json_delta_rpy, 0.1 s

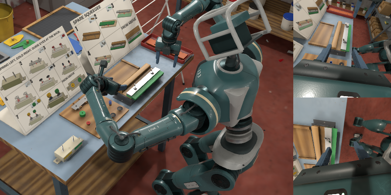R 346 -75 137, 1 1 -100, -94 -34 -1, 70. L 429 190 151, 1 -84 -55, -100 0 -1, 65. Base. Camera -297 1146 1227, 37 -62 -69, -83 -56 5

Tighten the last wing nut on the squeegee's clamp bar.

{"right": {"position": {"x": -7.3, "y": -16.6, "z": 2.8}}, "left": {"grip": 0.63}}
